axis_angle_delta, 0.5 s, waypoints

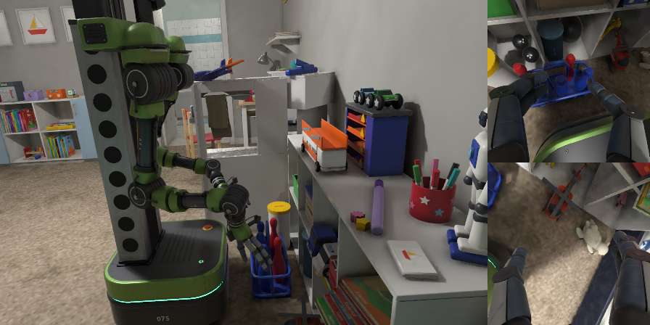R 363 -322 379, 38 -19 -90, 48 -79 37, 126, tips 0 -75 146, 12 74 147, -12 74 147. L 330 84 376, 70 -21 -69, -30 -95 -1, 63, tips 0 41 146, 12 -40 146, -12 -39 146. Camera 350 -1197 998, 0 95 -30, 100 -1 -6

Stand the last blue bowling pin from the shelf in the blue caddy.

done
